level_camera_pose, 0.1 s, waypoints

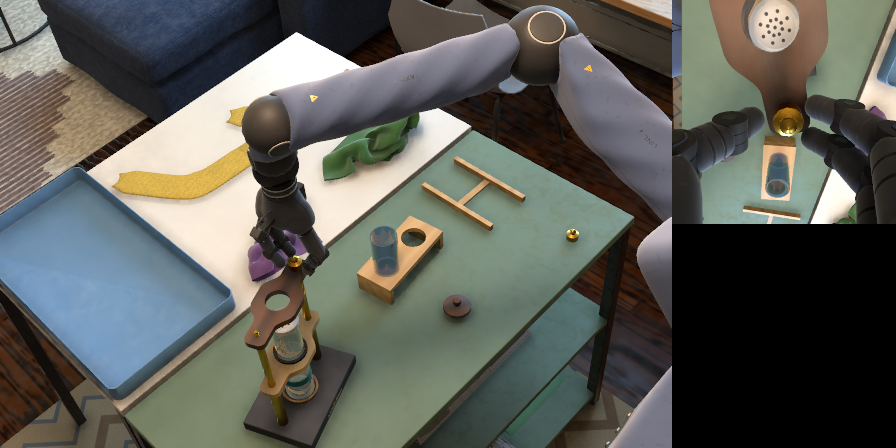R -215 1240 1060, -1 100 0, -80 0 60, 32, tips 0 -28 177, 15 27 178, -15 26 178. Camera 1576, -8 73 67, 99 11 0
R446810515499600500420500560032t500500500i500500500m500500500

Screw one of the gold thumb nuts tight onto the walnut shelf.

R446810516500600500401500512033m500501500
